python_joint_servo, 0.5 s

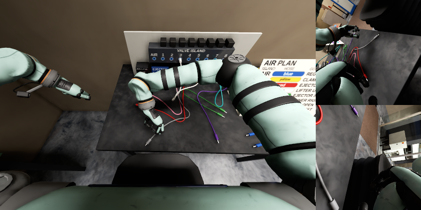R joints 91 19 -88 93 -89 112 -11, 266 28 100, -36 28 -89, -61 -79 0, 15, tips 14 20 90, 14 59 91, 6 36 62. L joints 42 96 -41 112 146 -74 -64, 393 334 162, 21 5 -98, 17 98 8, 11, tips 14 -23 90, 14 -56 91, 5 -36 62. Torso joints 280. Base. Head 0 52. Camera 112 2 544, 54 0 -84, 0 -100 0
right.servo_j([1.590, 0.339, -1.531, 1.623, -1.557, 1.963, -0.194])
right.gripper.move(0.015)
right.move_thumb(0.014, 0.020, 0.090)
right.move_index(0.014, 0.059, 0.091)
right.move_middle(0.006, 0.036, 0.062)
left.servo_j([0.726, 1.672, -0.720, 1.953, 2.547, -1.297, -1.113])
left.gripper.move(0.011)
left.move_thumb(0.014, -0.023, 0.090)
left.move_index(0.014, -0.056, 0.091)
left.move_middle(0.005, -0.036, 0.062)
torso.move(0.280)
base.move(0.000, 0.000, 0.000)
head.move(0.001, 0.908)

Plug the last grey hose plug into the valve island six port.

right.servo_j([1.468, 0.238, -1.587, 1.544, -1.590, 1.855, -0.165])
left.gripper.move(0.010)
left.move_index(0.015, -0.057, 0.091)
